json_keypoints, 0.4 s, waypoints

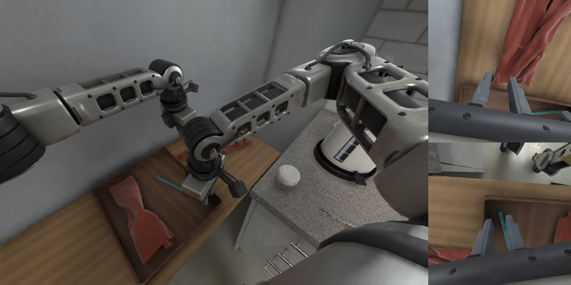R 307 -87 46, 0 0 -100, -66 75 0, 21. L 507 -89 88, 5 -11 -99, -92 -40 0, 28. Base. Head -22 45. Camera 115 -31 444, 66 -27 -71, -37 -93 0
{"right": {"points": [306.7, -86.9, 166.0, 320.5, -102.2, 46.0, 293.3, -70.9, 46.0]}, "left": {"points": [501.5, -75.8, 207.1, 485.3, -98.6, 87.9, 529.2, -79.7, 87.9]}, "base": [0.0, 0.0, 0.000], "head": [-0.384, 0.785]}

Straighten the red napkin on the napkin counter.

{"right": {"points": [328.3, -121.5, 197.6, 345.3, -133.3, 77.6, 311.9, -108.9, 77.6]}, "left": {"points": [501.3, -75.7, 207.1, 485.4, -98.5, 87.9, 529.2, -79.5, 88.0]}, "base": [0.1, 0.0, 0.000], "head": [-0.383, 0.785]}
